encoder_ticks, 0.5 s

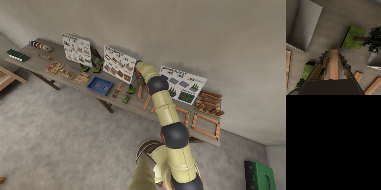R joints -54 61 10 53 0 56 19, 496 647 51, 0 0 -100, 57 -82 0, 33. Torso joints 305. Base. Camera 29 245 927, 37 29 -88, 62 -78 0
1431,2738,2163,2649,2046,2682,2270,33,305,0,0,2048

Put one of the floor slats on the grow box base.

1499,2510,2281,2917,2044,2527,1930,0,305,0,0,2048
